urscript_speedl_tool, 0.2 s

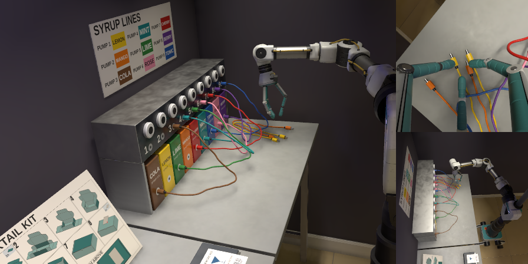R 292 677 1638, 15 96 -25, -96 20 17, 29, tips 0 -21 199, 18 10 199, -18 10 199. Base. Camera 1681, -4 41 91, 99 10 0

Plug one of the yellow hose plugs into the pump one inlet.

speedl(in_tool([-0.084, 0.039, 0.088, 0.23, -0.02, 1.34]), a=5)
rq_move(213)
set_thumb([0.000, 0.000, 0.000])
set_index([0.000, 0.000, 0.000])
set_middle([0.000, 0.000, 0.000])
set_base([0.000, 0.000, 0.00])
